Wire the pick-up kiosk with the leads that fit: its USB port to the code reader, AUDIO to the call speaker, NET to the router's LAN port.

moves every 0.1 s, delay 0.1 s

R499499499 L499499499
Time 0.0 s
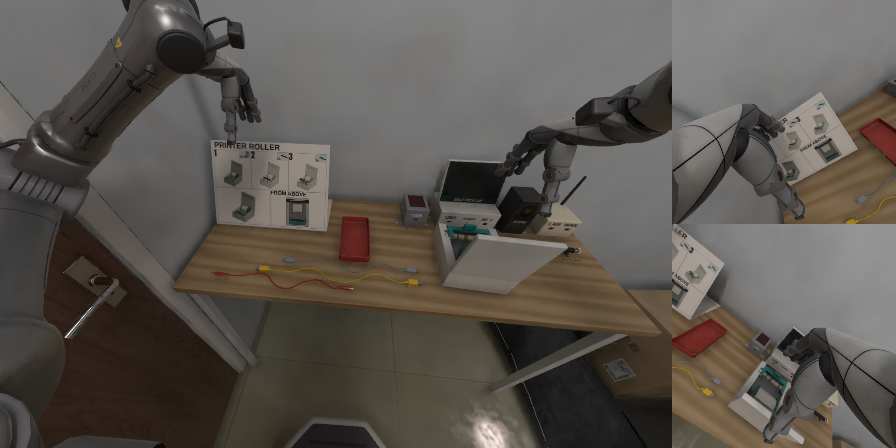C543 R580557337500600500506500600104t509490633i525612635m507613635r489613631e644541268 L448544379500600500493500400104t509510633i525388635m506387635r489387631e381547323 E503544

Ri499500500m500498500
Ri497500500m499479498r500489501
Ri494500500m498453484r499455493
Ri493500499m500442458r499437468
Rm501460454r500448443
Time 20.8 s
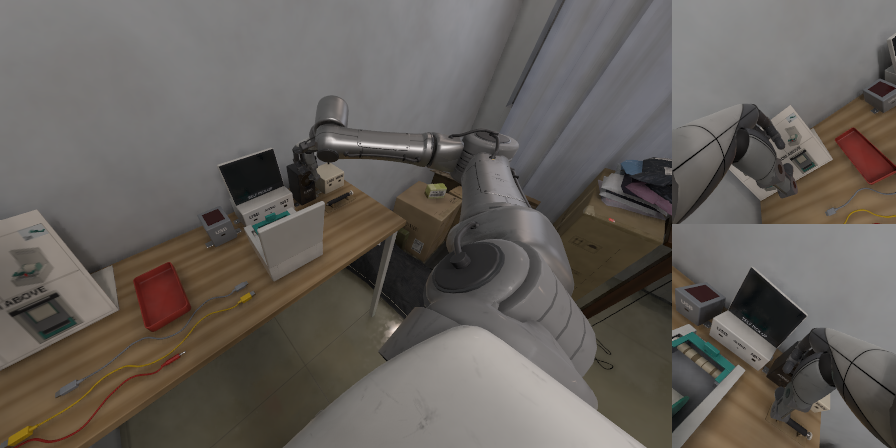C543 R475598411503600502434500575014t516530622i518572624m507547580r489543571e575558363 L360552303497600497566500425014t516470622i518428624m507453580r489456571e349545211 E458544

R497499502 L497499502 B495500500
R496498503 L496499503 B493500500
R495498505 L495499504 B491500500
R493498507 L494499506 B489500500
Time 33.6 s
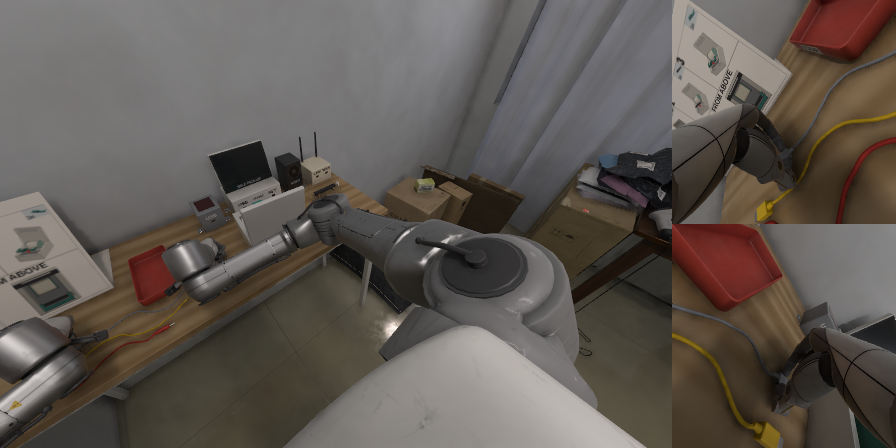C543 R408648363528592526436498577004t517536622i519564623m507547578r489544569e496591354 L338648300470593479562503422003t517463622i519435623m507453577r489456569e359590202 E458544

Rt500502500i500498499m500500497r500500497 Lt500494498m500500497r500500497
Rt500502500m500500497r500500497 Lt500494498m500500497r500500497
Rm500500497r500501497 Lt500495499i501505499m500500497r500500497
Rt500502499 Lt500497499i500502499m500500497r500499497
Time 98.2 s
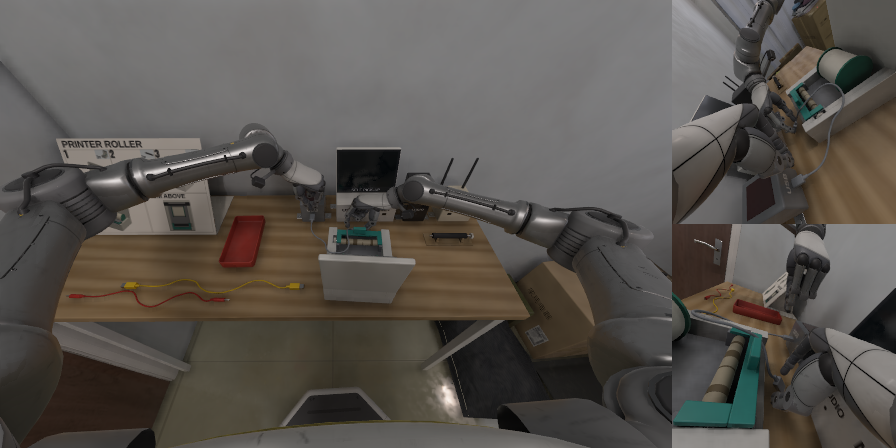C547 R512639374467593486412475540017t515527634i516574636m507547580r489544572e611580312 L478615376500600508400500500000t518454634i518445636m507452568r489453560e385561320 E497548

R499504499499501500500 L500500499t503473487
Lt503473487
Rr501500500 Lt503473487
Lt503473487
Rt501503500i500498500r500499500 Lt503473487
Rt501506500i500494500 Lt503473487
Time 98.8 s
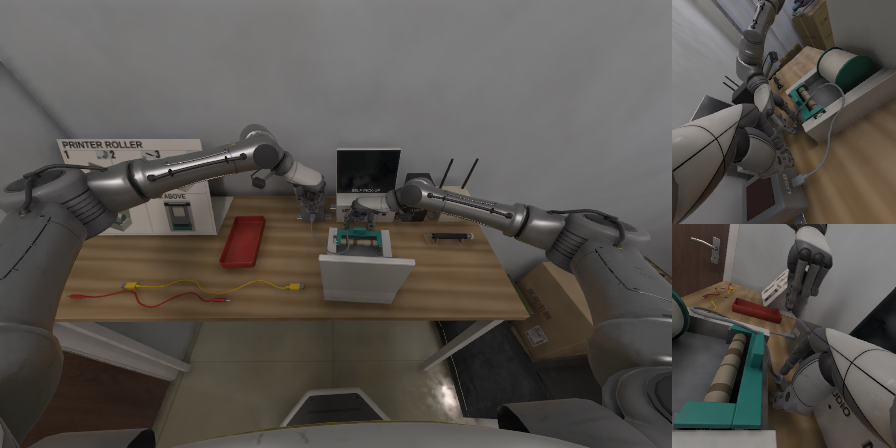C547 R511640374467593486412475540017t515527634i516574636m507547580r490544572e611581312 L478616376500600508400500500000t518454634i518445636m507452568r489453560e385561320 E497548

Lt503473487
Rt501505500i500494500 Lt503473487
Rt501504500i501494500 Lt503473487
Rt501504500i501494500 Lt503473487
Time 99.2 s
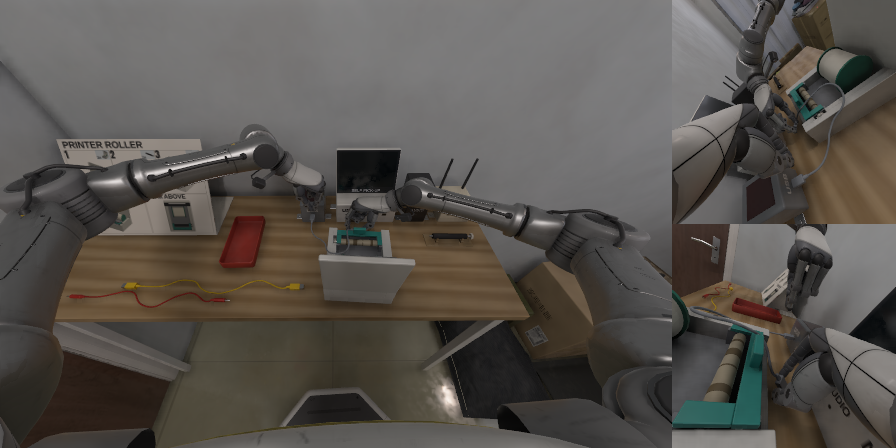C547 R511640374467593486412475540007t516534634i517567636m507547580r489543572e611581312 L478616376500600508400500500000t518454634i518445636m507452568r489453560e385561320 E497548

Rt501504500i501494500 Lt503473487
Rt500503499i500496499r500501499 Lt503473487
Rt501507498i501492497m500500498r500501498 Lt503473487
Rt501510497i501490496m500500496r500500497 Lt503473487
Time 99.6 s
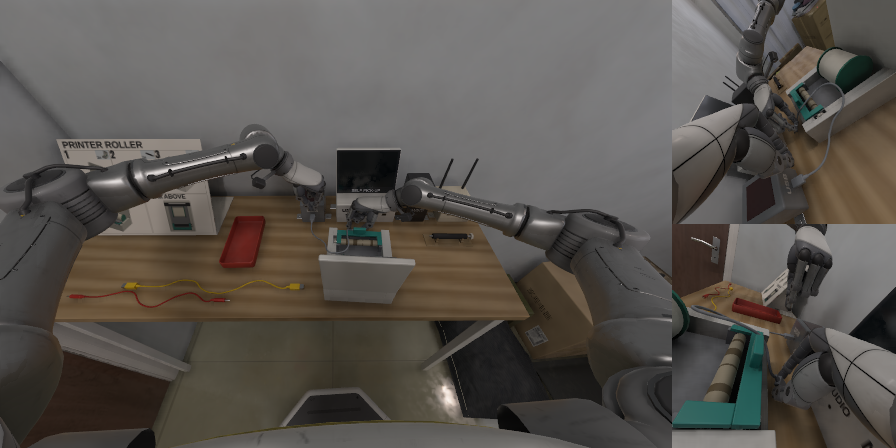C547 R511640374467593486412475540004t516535635i517564636m507547580r489543571e611581312 L478616376500600508400500500000t518454634i518445636m507452568r489453560e385561320 E497548

Rt501511497r500500497 Lt503473487
Rt501512497i501490497m500500497r500500497 Lt503473487
Rt501512497m500500497r500500497 Lt503473487
Rt501511497m500500497r500500497 Lt503473487
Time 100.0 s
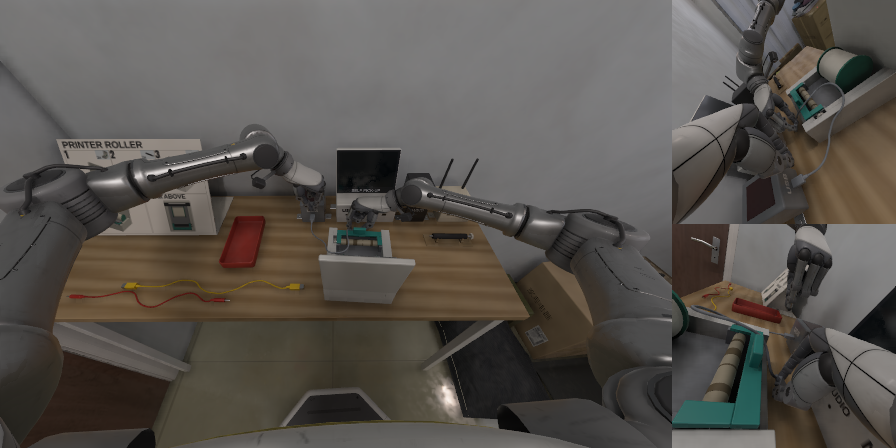C547 R511640374467593486412475540003t516536634i517564636m507547576r489544567e611580312 L478616375500600508400500500000t518454634i518445636m507452568r489453560e385561320 E497548

Lt503473487
Rt501513496i502486495m500500497r500501497 Lt503473487
Rt502521492i504478491m500500497 Lt503473487
Rt502522492m500500497r500501497 Lt503473487
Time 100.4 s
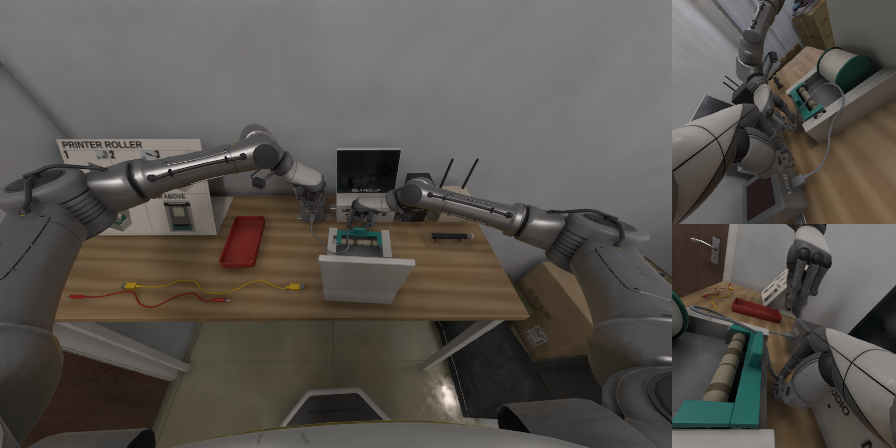C547 R511640374467593486412475541002t516537634i517563636m507547572r489544563e611580312 L478616375500600508400500500000t518454634i518445636m507452568r489453560e385561320 E497548

Rt501518494i503481493m500500497r500501498 Lt503473487
Rt501518494m500501497r500501498 Lt503473487
Rt501518494r500502499 Lt503473487
Rt501518494 Lt503473487
Rt501518494 Lt503473487
R499497499503499499500t501518494 L500500499500499499500t503473487
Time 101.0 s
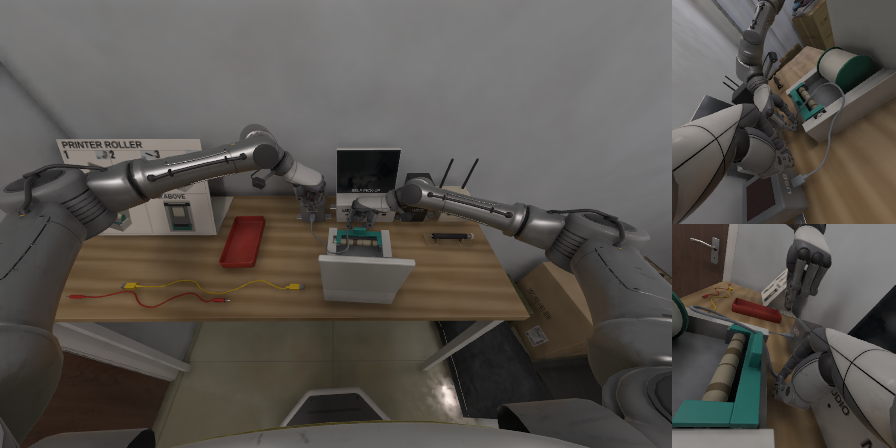C547 R511640374467593486412475541003t516537634i517563636m507548568r489547560e611580312 L478616375500600508400500500000t518454634i518445636m507452568r489453560e385561320 E497548

R498495499505498497500t501518494 L500500500500498498500t503473487
R497493498508497495500t501514495i503484494m500500499 L500501501500497498500t503473487
R497493498510496494500t500511497i502487496 L500501502500496497500t503473487
R496494499511496494500t500512497 L500501502499495497500t503473487
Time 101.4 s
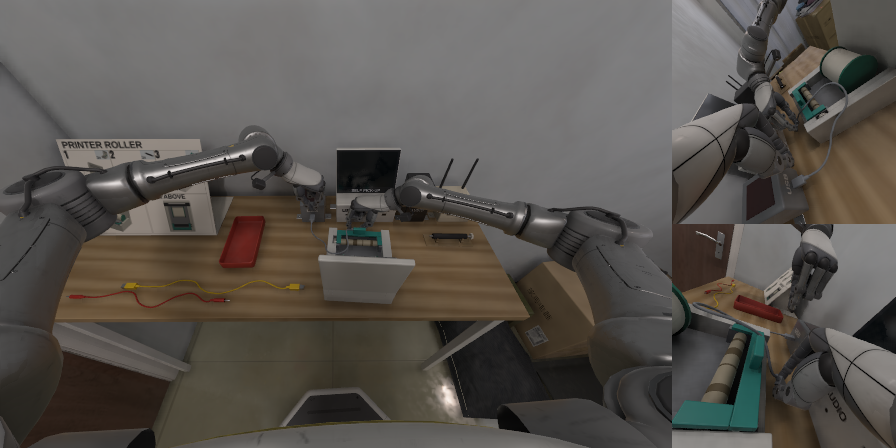C547 R511638375472596493410476535003t516537634i517563636m507549568r489547561e611578313 L478616376502600508400502496000t518454634i518445636m507452568r489453560e385562319 E497548

R496495499511496494500t500512496i502488496 L500502502499495497500t503473487
R496496500512496494500t500513496 L501502501500496497500t503473487
R497496500512496494500t500513496 L501502501500496497500t503473487
R496496500511496494500t501513496 L501501501500495497500t503473487
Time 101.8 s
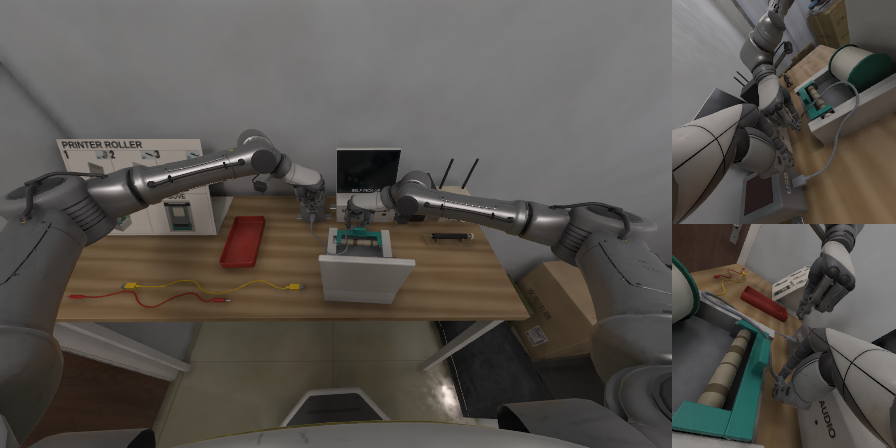C547 R510637376481598508406480526004t516536634i517563636m507548567r489547561e611577313 L479617377506600507401507489000t518454634i518445636m507452568r489453560e384564318 E497548

R496497500511496494500t501513496 L501501502499495497500t503473487
R496499500511496494500t501513496 L501502502499496497500t503473487
R496499499512496493500t501513496 L500502502500496497500t503473487
R496499499512496493500t501512496 L500502502500495497500t503473487
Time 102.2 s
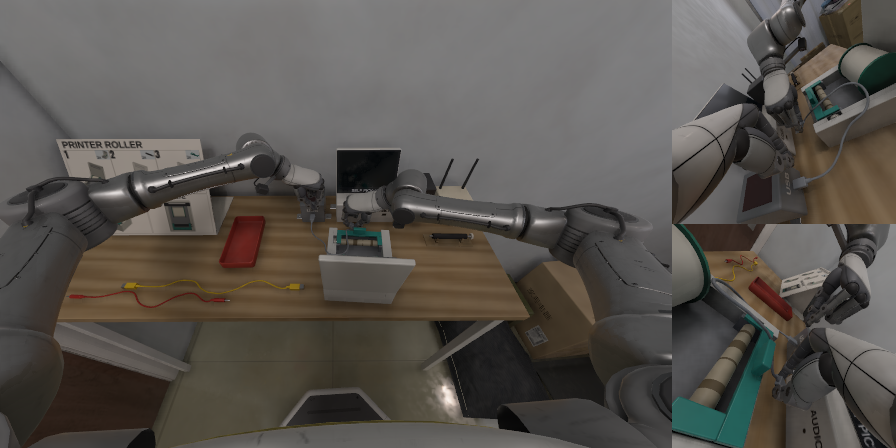C547 R509636377489597522403485518003t516536634i517563636m507548567r489547561e610578313 L480618379509599506402510483000t518454634i518445636m507452568r489453560e383566317 E497548

R496499499511497494500t501512496 L500502501500495497500t503473487
R497500500511496494500t501512496 L501502501500495497500t503473487
R497500500511496494500t501513496 L501501502500495497500t503473487
R497500500512496494500t501513496 L501501502499496497500t503473487
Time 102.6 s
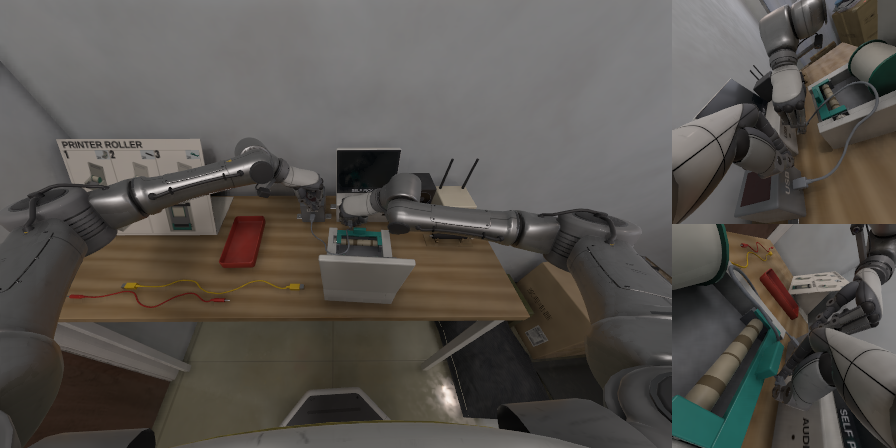C547 R508636378497593538401493510004t516536634i517563636m507548567r489547561e609581313 L480619380513599507404514475000t518454634i518445636m507452568r489453560e382569316 E497548

R497500500512496494500t501513496 L501502502500496497500t503473487
R497500500511496493500t501513496 L501502502500495497500t503473487
R497500499511496494500t501513496 L501501501500495497500t503473487
R497500499509497495500t501513496 L500500501500496497500t503473487
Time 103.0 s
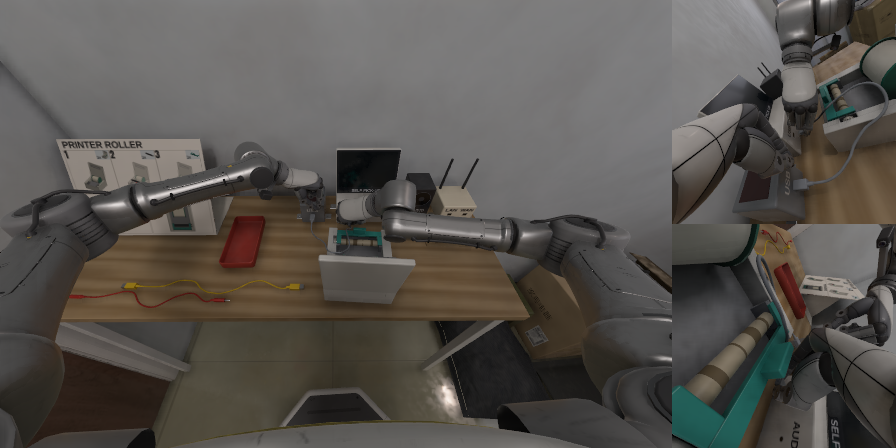C547 R507636379503585552400501504004t516536634i517563636m507548567r489547561e607585313 L481620381517598507407518469000t518454634i518445636m507452568r489453560e382571315 E497548

R499500499506498496500t501513496 L500500500500498498500t503473487
R500499499503499498500t501513496 L500500499500499499500t503473487
Rt501513496 Lt503473487
Rt501513496 L500499499t503473487
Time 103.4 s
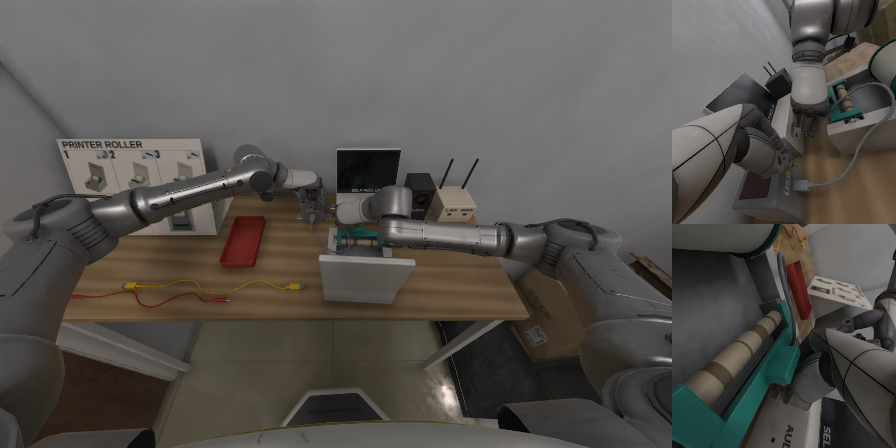C547 R507636379505581559400505501004t516536634i517563636m507548567r489547561e607586312 L481621382519598507408520466000t518454634i518445636m507452568r489453560e382572314 E497548

Rt501513496 Lt503473487
Rt501513496 Lt503473487
Rt501513496 Lt503473487
Rt501513496 Lt503473487
Rt501513496 L501498498t503473487
Rt501513496 Lt503473487e502497503
Rt501513496 Lt503473487
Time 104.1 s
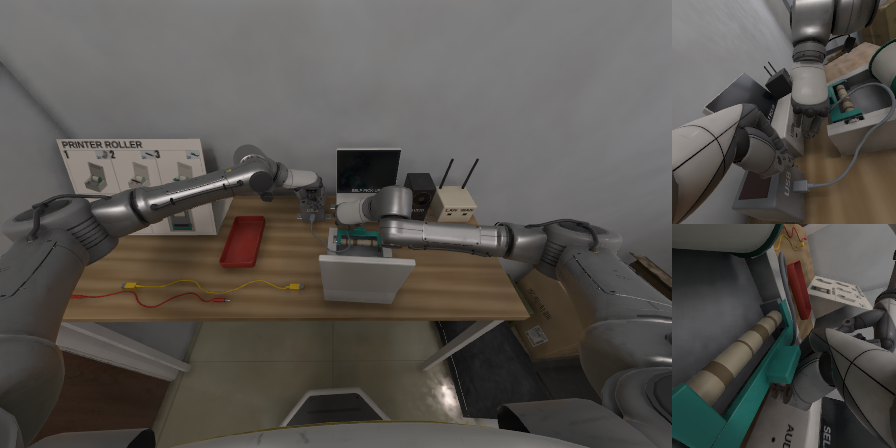C547 R507636379505581559400505501004t516536634i517563636m507548567r489547561e607586312 L481620382519598507408520466000t518454634i518445636m507452568r489453560e382571314 E497548

Rt501512497 Lt503473487
Rt501512497 Lt503473487
R499499500501500500500t501513496 Lt503473487
R499499501503500500500t501513496 Lt503473487
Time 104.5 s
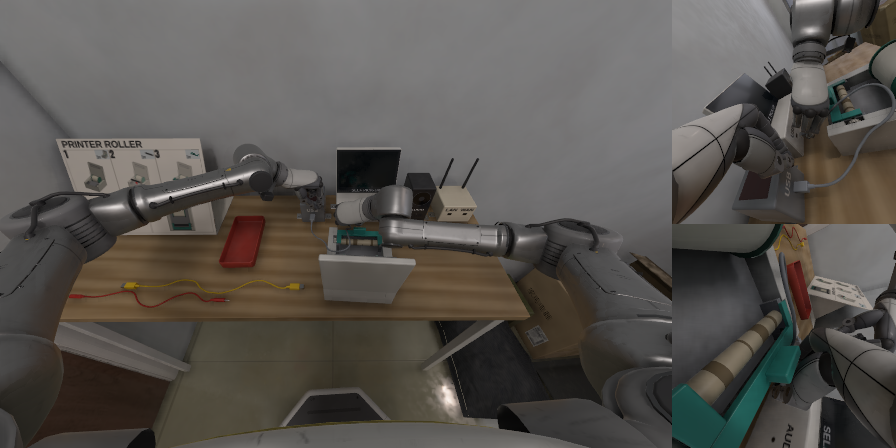C547 R507635379505581559400505501004t516536634i517563636m507548567r489547561e607586313 L481620382519598507408520466000t518454634i518445636m507452568r489453560e382571315 E497548

R499499501503499500500t501513496 Lt503473487
R500499501503499500500t501513496 Lt503473487
R500499501t501513496 Lt503473487
Rt501513496 Lt503473487
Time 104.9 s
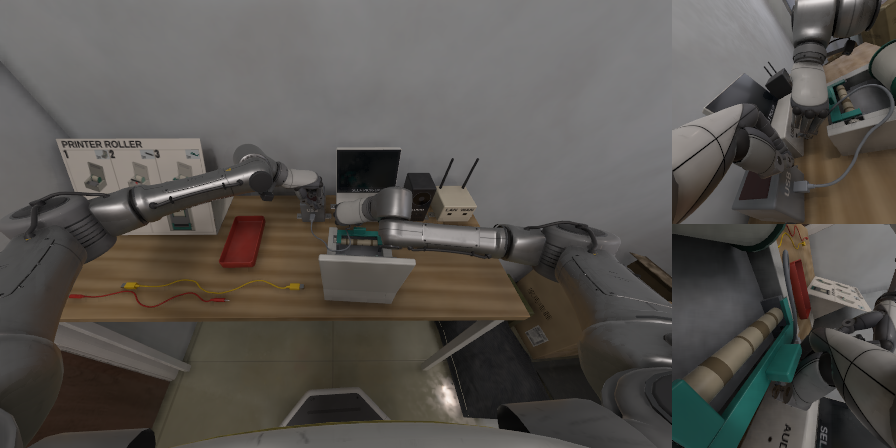C547 R506635380504578562400505501003t516536634i517563636m507548567r489547561e607587312 L481620382519598507408520466000t518454634i518445636m507452568r489453560e381571315 E497548

Rt501513496 Lt503473487
Rt501513496 Lt503473487
Rt501513496 L500499499t503473487
Rt501513496 Lt503473487
Rt501513496 Lt503473487
R500498499t501513496 Lt503473487
R500497499t501513496 Lt503473487
R500497499t501513496 Lt503473487
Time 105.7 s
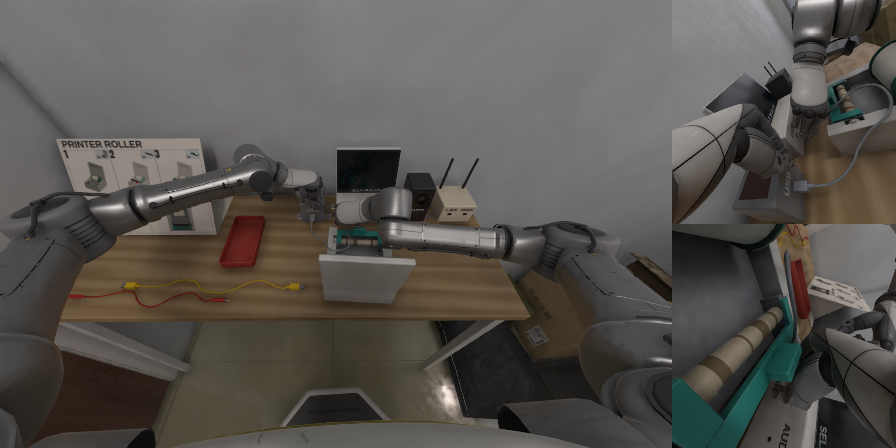C547 R506635381504578562400505501004t516536634i517563636m507548567r489547561e607587312 L481620382519598507408520466000t518454634i518445636m507452568r489453560e382571315 E497548

Rt501513496 Lt503473487
Rt501513496 Lt503473487
Rt501513496 Lt503473487
Rt500513496 Lt503473487
Rt500513496 Lt503473487
R500500500t500513496 Lt503473487
R501500501t500513496 Lt503473487
Rt500513496 Lt503473487
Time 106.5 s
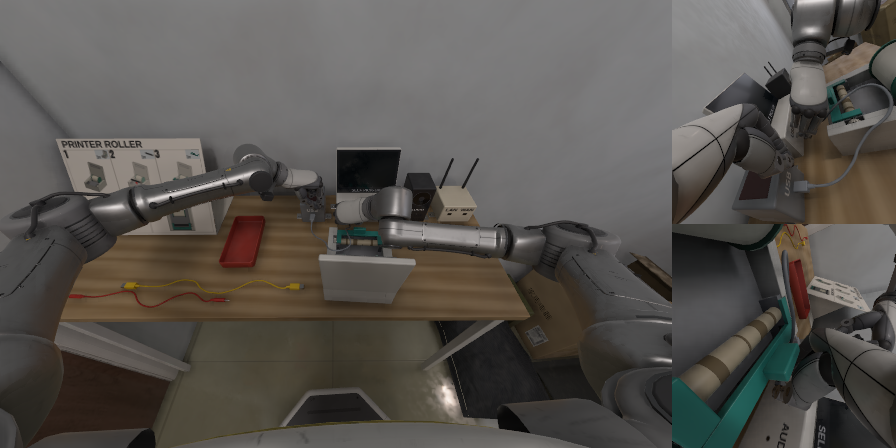C547 R506635381504578562400505501004t516536634i517563636m507548567r489547561e607587312 L481620382519598507408520466000t518454634i518445636m507452568r489453560e382571315 E497548

R501499501t501513496 Lt503473487
Rt501513496 Lt503473487
R500500501t501513496i502487496 Lt503473487
Rt500516495i502485495 Lt503473487
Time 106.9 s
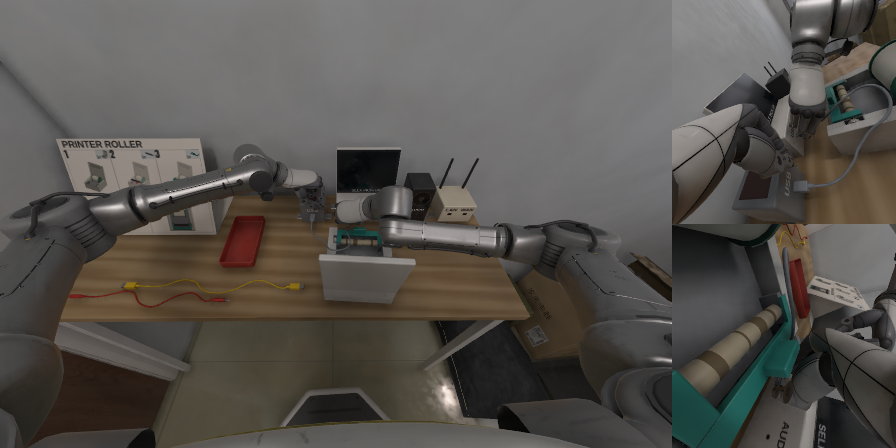C547 R507635381504578562400505501003t516536634i517563636m507548567r489547561e607587312 L481620382519598507408520466000t518454634i518445636m507452568r489453560e382571315 E497548

R500499500t501518494i503482493 Lt503473487
Rt501521493i503480492 Lt503473487
Rt502524491i504476490 Lt503473487
R500500501t502526490i504475489 Lt503473487
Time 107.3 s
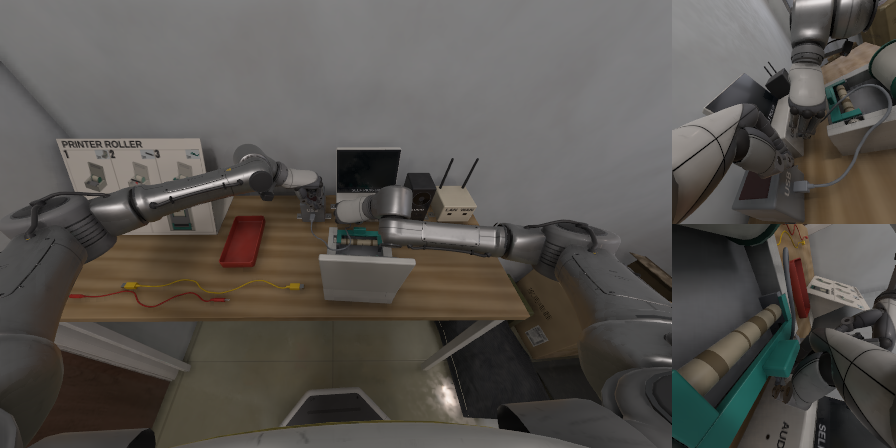C547 R507635382504578562400505501003t516537634i517563636m507548567r489547561e607586312 L481620382519598507408520466000t518454634i518445636m507452568r489453560e382571315 E497548

Rt502526490 Lt503473487
R500501501t502526490 Lt503473487
R500501502t502525490 Lt503473487
Rt502525490 Lt503473487
